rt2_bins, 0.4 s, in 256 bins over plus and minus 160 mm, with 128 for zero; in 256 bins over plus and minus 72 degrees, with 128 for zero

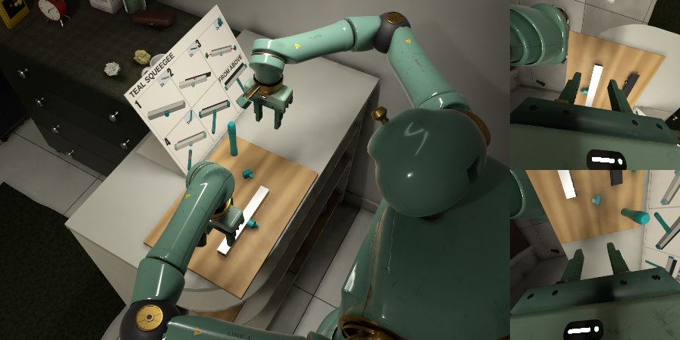R 498 -269 192, 0 0 -100, 100 -2 0, 44. L 449 59 160, 0 0 -100, 100 -3 0, 50. Base. Camera 131 428 1090, 29 -49 -82, -88 -48 -2

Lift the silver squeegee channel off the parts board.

0 142 141 124 128 128 128 153 129 115 114 128 128 128 140 128 128 128
